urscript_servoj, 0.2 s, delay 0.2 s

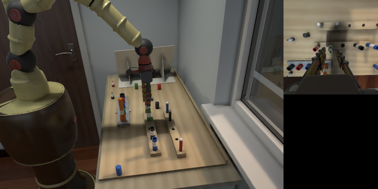R joints 9 19 33 86 0 41 -9, 616 -87 159, 1 0 -100, 0 -100 0, 38. Torso joints 274. Base. Camera 526 -1025 732, 6 87 -49, 99 -10 -7
servoj([0.1510, 0.3399, 0.5746, 1.4966, 0.0070, 0.7151, -0.1592])
rq_move(182)
set_torso([0.274])
set_base([0.000, 0.000, 0.0000])

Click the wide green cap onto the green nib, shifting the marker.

servoj([0.0651, 0.2865, 0.5700, 1.5348, 0.0050, 0.7382, -0.0715])
set_base([0.000, 0.000, 0.0001])
